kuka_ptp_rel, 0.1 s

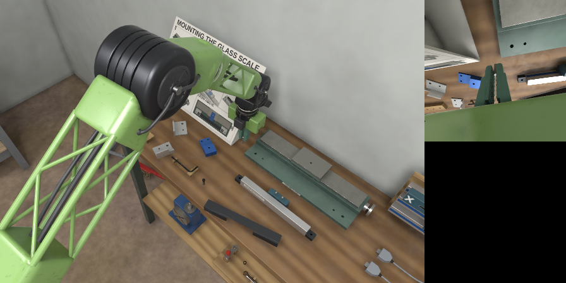R joints 17 56 78 0 46 4, 975 -286 953, 0 0 -100, -36 -93 0, 7. Torso joints 755. Base. Camera 255 -418 1851, 59 20 -78, 32 -95 0

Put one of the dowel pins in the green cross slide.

PTP_REL {A1 0.87, A2 0.76, A3 -1.20, A4 0.08, A5 0.57, A6 0.13}
GRIP(0.0)
